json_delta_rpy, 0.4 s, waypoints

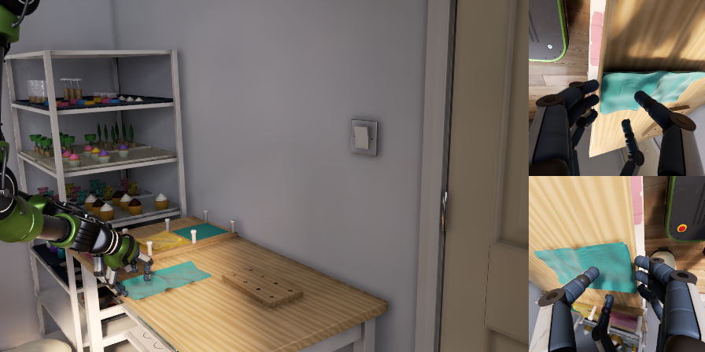R 361 -56 821, 34 24 -91, -94 15 -31, 50, tips 0 -34 146, 12 33 147, -12 33 147. L 360 16 820, 35 -25 -91, 94 13 32, 49, tips 0 34 145, 12 -33 147, -12 -33 146. Base. Camera -136 -1302 1383, 59 78 -21, 80 -61 -3

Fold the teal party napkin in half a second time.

{"right": {"position": {"x": -0.7, "y": -0.6, "z": -6.8}, "thumb": {"thumb_x": 0.0, "thumb_y": -0.1, "thumb_z": 0.0}, "index": {"index_x": 0.0, "index_y": 0.1, "index_z": -0.1}, "middle": {"middle_x": 0.0, "middle_y": 0.1, "middle_z": -0.1}}, "left": {"position": {"x": -1.3, "y": -1.9, "z": -6.8}, "thumb": {"thumb_x": 0.0, "thumb_y": 0.1, "thumb_z": 0.4}, "index": {"index_x": 0.0, "index_y": -0.4, "index_z": 0.1}, "middle": {"middle_x": 0.0, "middle_y": -0.4, "middle_z": -0.2}}}
